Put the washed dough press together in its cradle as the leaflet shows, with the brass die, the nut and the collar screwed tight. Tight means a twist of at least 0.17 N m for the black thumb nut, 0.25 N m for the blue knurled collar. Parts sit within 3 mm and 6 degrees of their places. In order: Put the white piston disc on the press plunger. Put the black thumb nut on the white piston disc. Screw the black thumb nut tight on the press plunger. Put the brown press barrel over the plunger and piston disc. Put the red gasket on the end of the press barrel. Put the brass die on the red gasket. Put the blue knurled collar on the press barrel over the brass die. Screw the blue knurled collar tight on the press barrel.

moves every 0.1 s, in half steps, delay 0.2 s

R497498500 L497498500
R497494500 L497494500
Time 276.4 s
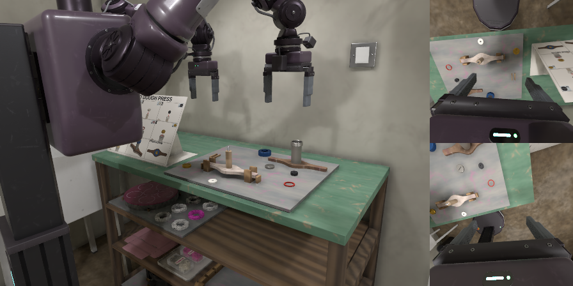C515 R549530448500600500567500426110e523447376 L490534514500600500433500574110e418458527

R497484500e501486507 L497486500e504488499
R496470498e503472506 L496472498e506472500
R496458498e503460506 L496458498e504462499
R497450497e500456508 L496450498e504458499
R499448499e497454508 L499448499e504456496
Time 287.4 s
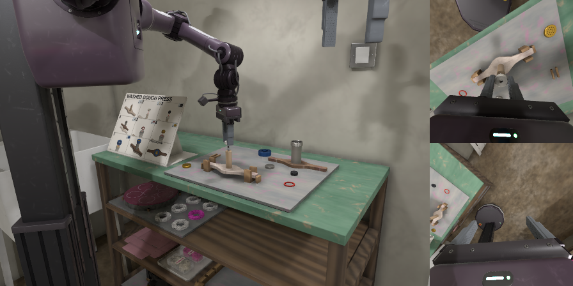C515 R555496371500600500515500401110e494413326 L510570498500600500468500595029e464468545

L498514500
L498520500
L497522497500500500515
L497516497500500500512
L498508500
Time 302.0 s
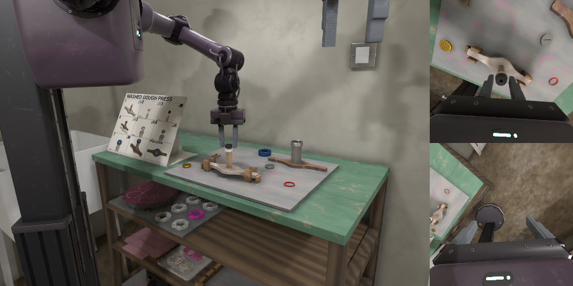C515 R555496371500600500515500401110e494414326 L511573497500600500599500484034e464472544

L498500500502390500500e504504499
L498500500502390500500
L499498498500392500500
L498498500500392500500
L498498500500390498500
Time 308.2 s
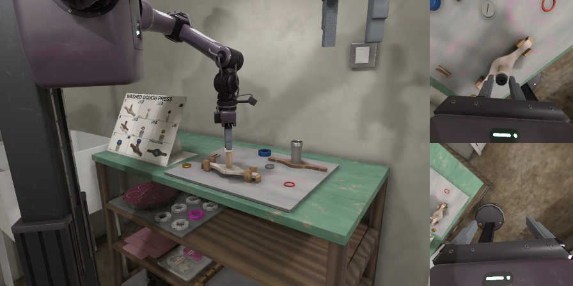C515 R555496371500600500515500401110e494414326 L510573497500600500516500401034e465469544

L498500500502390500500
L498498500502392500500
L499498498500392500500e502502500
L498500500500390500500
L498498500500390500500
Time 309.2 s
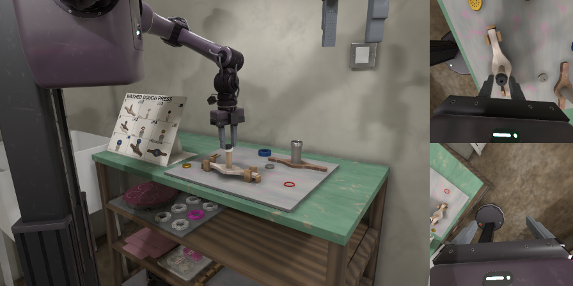C515 R555496371500600500515500401110e494414326 L511573497500600500578500562034e463474545

L498498500500390500500
L496498499500390500466e502502499
L497498497500390500500
L499498498500398500500
L498500500500438500500
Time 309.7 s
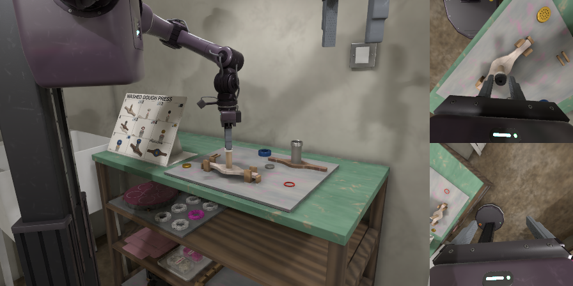C515 R555496371500600500515500401110e494414326 L510573497500600500496500600034e462475545

L498498500500480500500
hold
hold
hold
hold
L499498498500546500500
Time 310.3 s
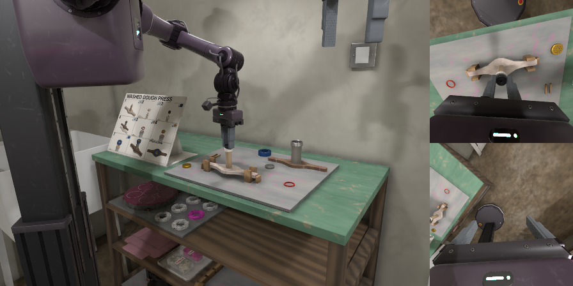C515 R555496371500600500515500401110e494414326 L510573497500600500441500581022e462476545

L498498500500592500500
L498500500500608500500
L498498500500608500500e508488500
L498498500500608500500
L499498498500610500500
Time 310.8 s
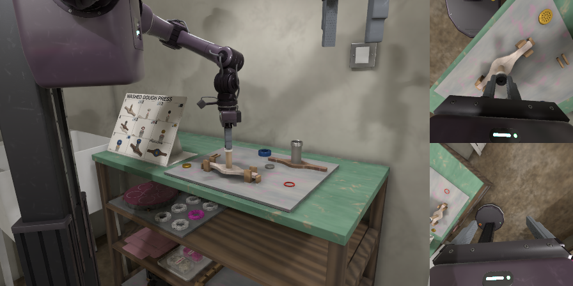C515 R555496371500600500515500401110e494414326 L510573497500600500502500600022e462476545

L497498497500610500500
L498498500500610500500
L498498500500608500500e509492498
L498500500500608500500
L498500500500610500500
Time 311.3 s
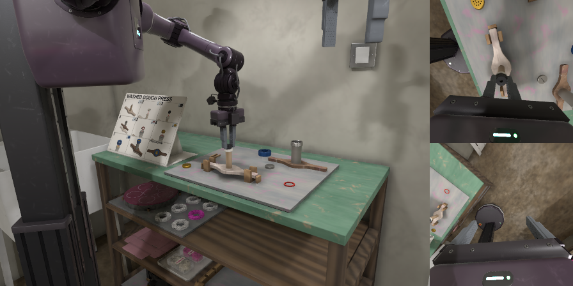C515 R555496371500600500515500401110e494414326 L511573497500600500582500557022e463474545

L498500500500610500500e508488500
L498498500500608500500
L498498500500608500500
L498498500500610500500
L498500500500610500500e511490496
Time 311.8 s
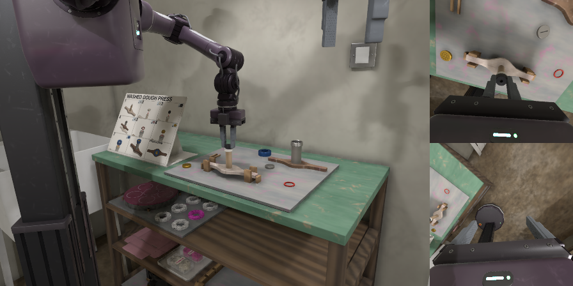C515 R555496371500600500515500401110e494414326 L511573497500600500586500449022e464471544

L498500500500608500500
L498500500500608500500
L498500500500610500500
L498500500500610500500e509490498
L498500500500610500500
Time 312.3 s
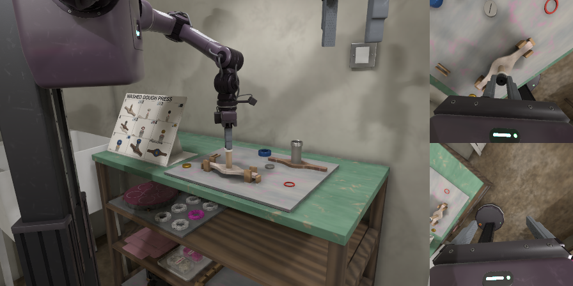C515 R555496371500600500515500401110e494414326 L510573497500600500499500400022e465469544

L498500500500608500500
L498500500500608500500e511488496
L496500499500610500500
L496500499500610500500
L498500500500610500514
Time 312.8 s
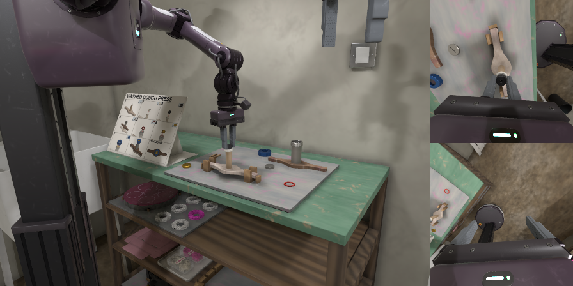C515 R555496371500600500515500401110e494414326 L510573497500600500419500442022e467466544

L499500498500608500511e516488494
L497500497500600500500
L498500500500564500500
L498498500500522500500
hold
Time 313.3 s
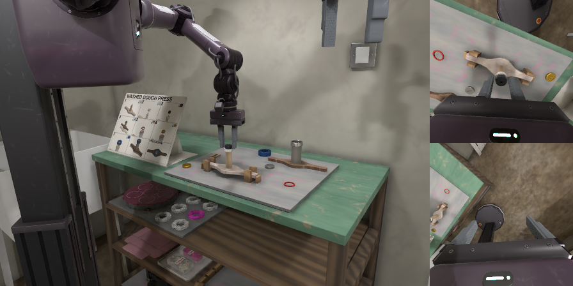C515 R555496371500600500515500401110e494414326 L510574497500600500410500544033e468464543

hold
hold
hold
L498498500500454500500
L498498500500408500500
L498500500500392500500
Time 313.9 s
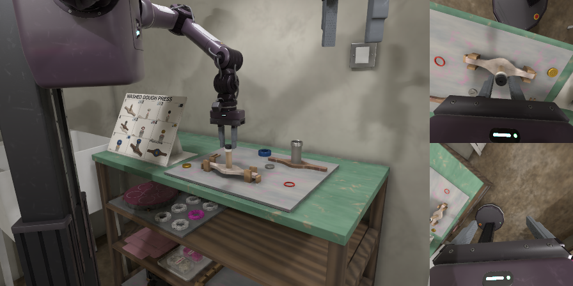C515 R555496371500600500515500401110e494414326 L510574497500600500412500548033e468463543

L498500500500390500500e502506500
L500498500500390500500
L500498500500392500500
L498500500502392500500
L498498500502392500500
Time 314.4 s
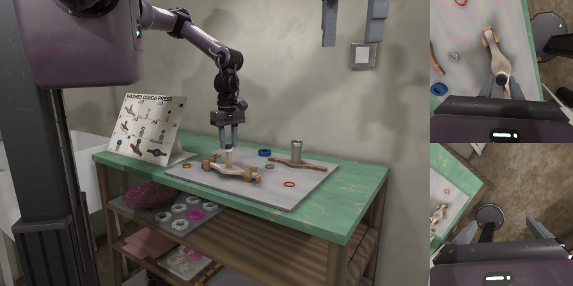C515 R555496371500600500515500401110e494414326 L510574497500600499411500454033e467466544

L498498500500390500500e500506500
L498498500500390500500
L498498500500392498500
L498498500500392498500
L498500500500390500500e502506499
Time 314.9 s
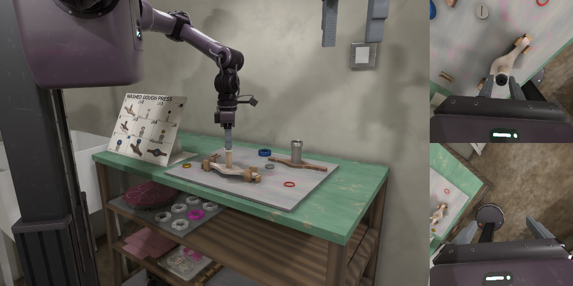C515 R555496371500600500515500401110e494414326 L511573497500600500505500400033e466469544

L498500500500390500500
L499498498500392500500
L497498497500392500500
L496500499500390500500
L498500500500390500500e505504497
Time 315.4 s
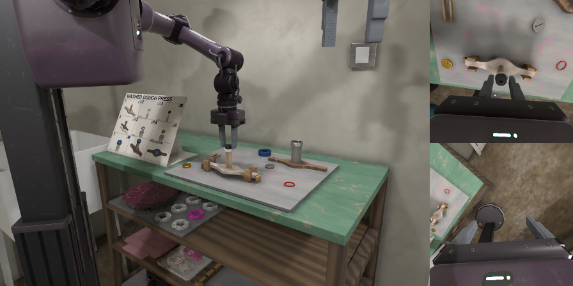C515 R555496371500600500515500401110e494414326 L511573497500600500589500454033e464471544

L498498500500392500500
L498498500500392500500
L498500500500390500500
L498498500500390500500
L498498500500392500500e504500499
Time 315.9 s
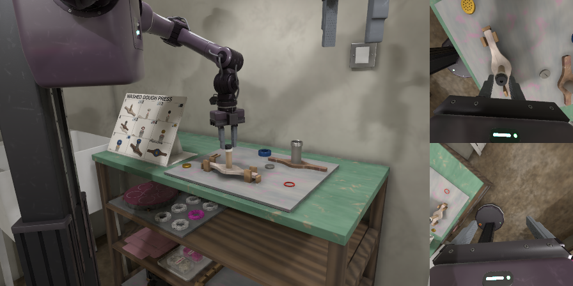C515 R555496371500600500515500401110e494414326 L511574497500600500584500554033e463473545

L497498497500392500500
L499498498500392500500
L498498500500392500466
L498498500500390500500
L496498499500398500500
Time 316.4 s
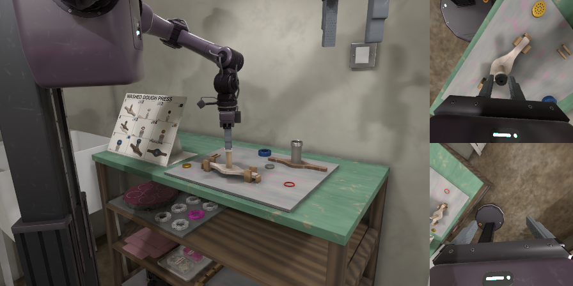C515 R555496371500600500515500401110e494414326 L510574497500600500506500600033e462475545

L498498500500438500500
L499498498500478500500
hold
hold
hold
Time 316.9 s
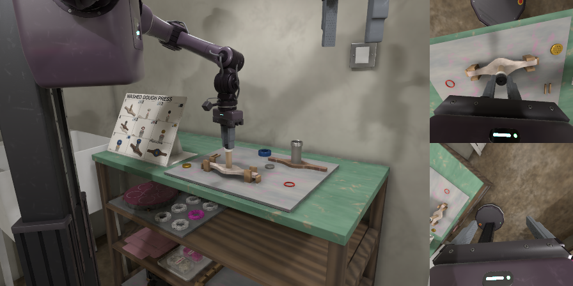C515 R555496371500600500515500401110e494414326 L510573497500600500440499580023e462477545

hold
L498498500500548500500e506494499
L498500500500594500500
L498500500500608500500
L498500500500608500500e509490498
L498500500500608500500
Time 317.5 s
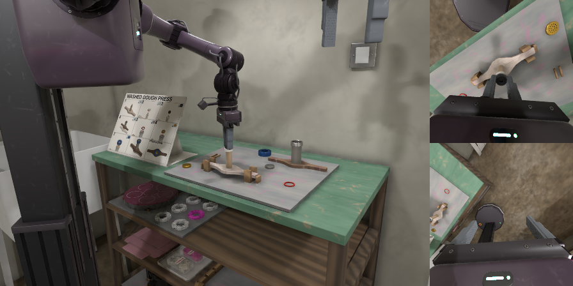C515 R555496371500600500515500401110e494414326 L510573497500600500472500596023e462476545

L498500500500610500500
L498500500500610500500
L498500500500608500500e509492498
L498500500500608500500
L496500499500608500500
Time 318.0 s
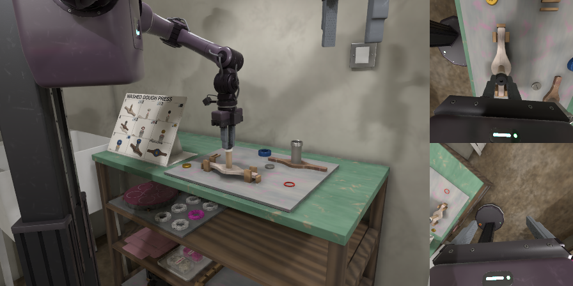C515 R555496371500600500515500401110e494414326 L511573497500600500569500573023e462474545

L496500499502610500500
L496500499502610500500e513488497
L498500500500610502500
L498500500500610502500
L498500500500608500500
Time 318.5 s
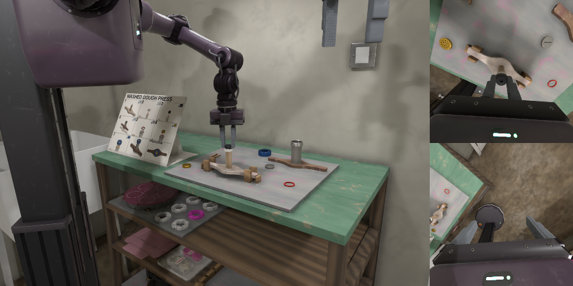C515 R555496371500600500515500401110e494414326 L511573497501600500597499478023e464471545

L498500500500608500500
L498500501500610500500e509490498
L498500501500610500500
L498500500500610500500
L498500500500608500500
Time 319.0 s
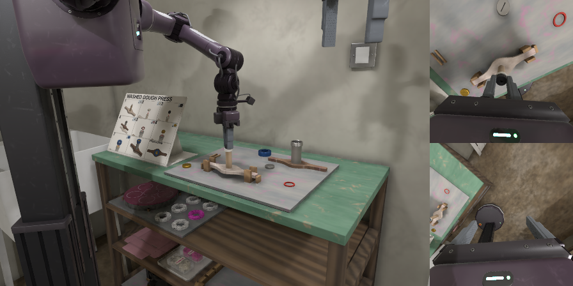C515 R555496371500600500515500401110e494414326 L510573497500600500519500402023e465469544

L498500500500608500500e514488495
L498500500500610500500
L498500500500610498500
L498500500500608498500
L498500500500608500500e514488491
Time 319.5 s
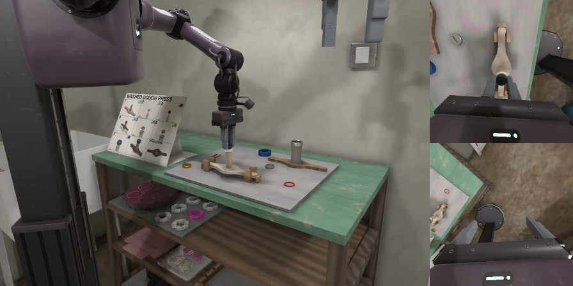C515 R555496371500600500515500401110e494414326 L510574497500600500425500434023e466467544

L498500500500610500515
L498500500500610500511
L499500498500602500500
L498500500500562500500
L498500500
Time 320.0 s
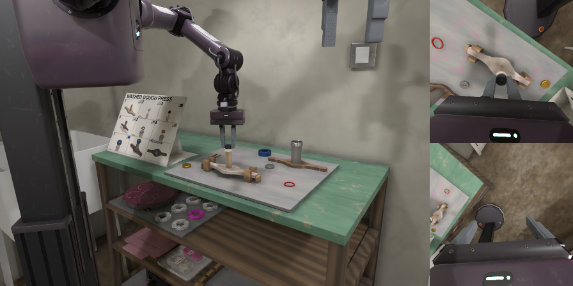C515 R555496371500600500515500401110e494414326 L510574497500600500402500522023e468464543

L498498500500502500500
hold
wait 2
L498500500500454498500
L498500500500408498500e500506500
L498498500500392500500
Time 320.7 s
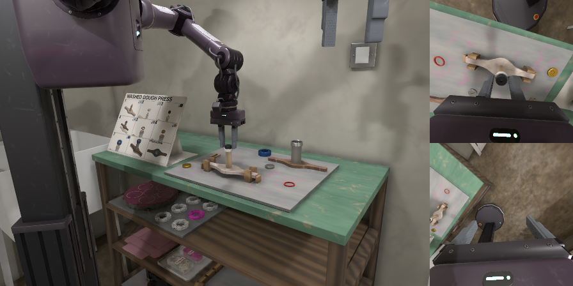C515 R555496371500600500515500401110e494414326 L510574497499600500412500548034e468464543

L500498498500392500500
L498500500500390500500
L498500500500390500500
L496498499500392500500e500506500
L496498499500392500500
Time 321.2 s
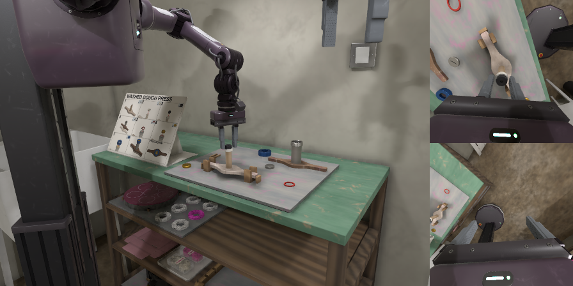C515 R555496371500600500515500401110e494414326 L510574497500600500411500454034e467467544

L498498500500390500500
L498500500500390500500
L499498498502392500500e504506499
L499498498502392500500
L499498498500390500500
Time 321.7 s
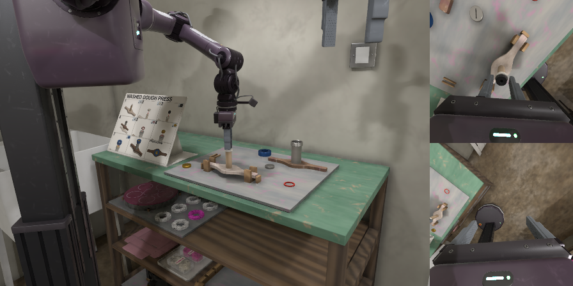C515 R555496371500600500515500401110e494414326 L510574497500600500495500400034e465469544

L496500501500390500500
L498498501500392500500e500504500
L498498500500392498500
L499498498500390500500
L498500500500390500500
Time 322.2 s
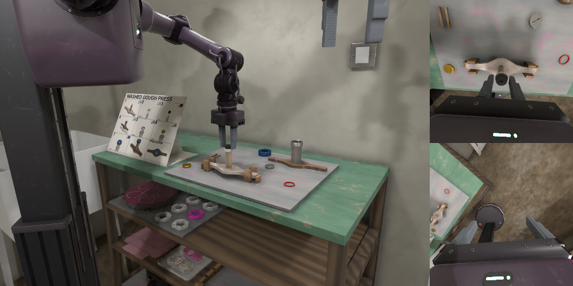C515 R555496371500600500515500401110e494414326 L510574497500600500584500445034e464471544

L500500500500390500500e505504497
L498498500500392500500
L499498498500392500500
L496500499500392500500
L498498500500390500500
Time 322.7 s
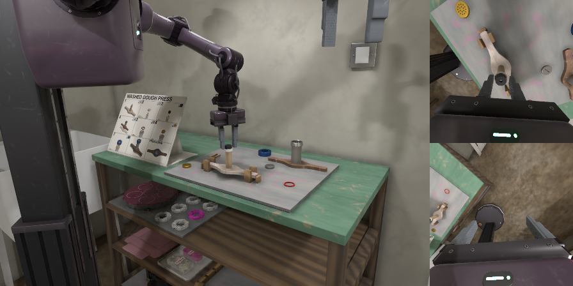C515 R555496371500600500515500401110e494414326 L511574497500600500589500545034e463473545

L498498500500390500466e505504497
L496498499500392500500
L499498498500400500500
L497498497500438500500
L499500498500478500500
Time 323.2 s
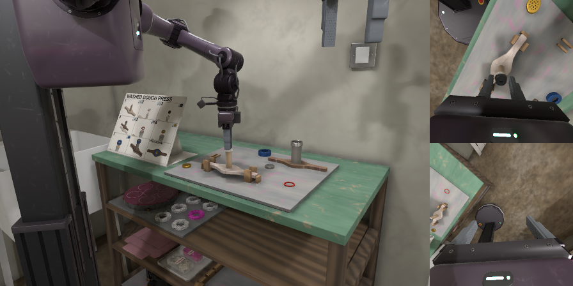C515 R555496371500600500515500401110e494414326 L510574497500600500506500600033e462475545

L498500500
hold
hold
hold
L498500500500546500500
L498500500500594500500
